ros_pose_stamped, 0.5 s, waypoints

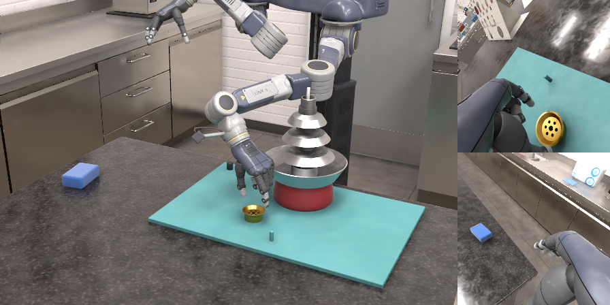R 473 -153 334, 24 34 -91, 82 -57 0, 96, tips 15 -12 123, 21 106 124, 4 106 125, -13 107 122, -28 104 102. L 628 453 73, -8 5 -100, 3 -100 -5, 44, tips 15 -7 124, 15 -87 126, 6 -43 74, -10 -40 66, -21 -39 60. Base. Camera 1535 1495 776, -57 -72 -39, -78 62 0
right_pose: {position: {x: 0.4730, y: -0.1527, z: 0.3344}, orientation: {x: -0.865, y: -0.454, z: -0.189, w: 0.099}}
right_gripper: {position: 0.0960}
right_thumb: {thumb_x: 0.0150, thumb_y: -0.0120, thumb_z: 0.1231}
right_index: {index_x: 0.0211, index_y: 0.1056, index_z: 0.1242}
right_middle: {middle_x: 0.0040, middle_y: 0.1062, middle_z: 0.1253}
right_ring: {ring_x: -0.0125, ring_y: 0.1067, ring_z: 0.1216}
right_little: {little_x: -0.0281, little_y: 0.1044, little_z: 0.1022}
left_pose: {position: {x: 0.6283, y: 0.4526, z: 0.0727}, orientation: {x: -0.999, y: -0.018, z: 0.041, w: 0.026}}
left_gripper: {position: 0.0437}
left_thumb: {thumb_x: 0.0146, thumb_y: -0.0065, thumb_z: 0.1244}
left_index: {index_x: 0.0148, index_y: -0.0871, index_z: 0.1259}
left_middle: {middle_x: 0.0064, middle_y: -0.0434, middle_z: 0.0743}
left_ring: {ring_x: -0.0098, ring_y: -0.0402, ring_z: 0.0659}
left_little: {little_x: -0.0210, little_y: -0.0389, little_z: 0.0596}
base: {forward: 0.0000, left: 0.0000, turn_left: 0.000}

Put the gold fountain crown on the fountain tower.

right_pose: {position: {x: 0.4729, y: -0.1527, z: 0.3344}, orientation: {x: -0.865, y: -0.454, z: -0.189, w: 0.099}}
left_pose: {position: {x: 0.6282, y: 0.4527, z: 0.0728}, orientation: {x: -0.999, y: -0.018, z: 0.041, w: 0.026}}
left_gripper: {position: 0.0960}
left_thumb: {thumb_x: 0.0155, thumb_y: 0.0119, thumb_z: 0.1236}
left_index: {index_x: 0.0238, index_y: -0.1046, index_z: 0.1251}
left_middle: {middle_x: 0.0065, middle_y: -0.1046, middle_z: 0.1256}
left_ring: {ring_x: -0.0099, ring_y: -0.0402, ring_z: 0.0660}
left_little: {little_x: -0.0208, little_y: -0.0389, little_z: 0.0596}
base: {forward: 0.0001, left: 0.0000, turn_left: 0.000}
